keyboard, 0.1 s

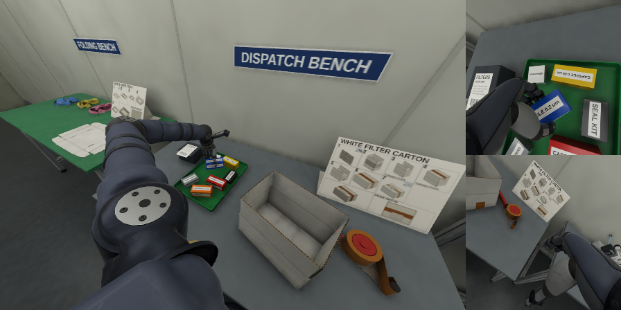R 486 290 -212, 0 100 0, 39 0 92, 96, tips 15 -12 123, 21 105 124, 4 107 125, -12 106 121, -28 104 102. L -99 579 642, 15 94 -31, 14 -34 -93, 42, tips 16 -18 124, 20 -75 126, 4 -75 125, -13 -74 121, -28 -71 109. Base. Head 53 39. Camera 1419, 0 63 77, 100 0 0

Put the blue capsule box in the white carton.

L> d6 r8 s6 e4 x14
